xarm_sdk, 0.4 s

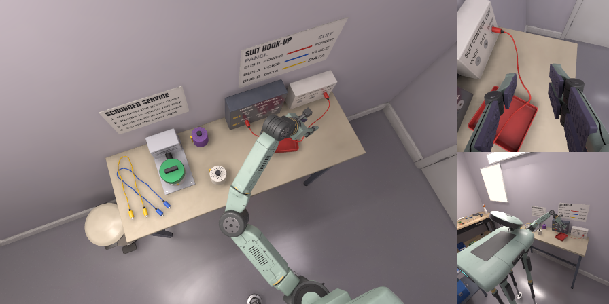R 761 -316 239, 2 -72 -70, -99 -10 7, 42. Base. Camera 501 163 1268, 28 -14 -95, -45 -90 0
arm.set_servo_cartesian([760.8, -316.5, 238.7, 174.4, -45.4, -80.4])
arm.set_gripper_position(299)
base.move(0.0, 0.0, 0.0)

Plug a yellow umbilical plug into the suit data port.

arm.set_servo_cartesian([760.6, -315.7, 239.2, 174.4, -45.5, -80.4])
base.move(27.6, 71.4, 0.0)
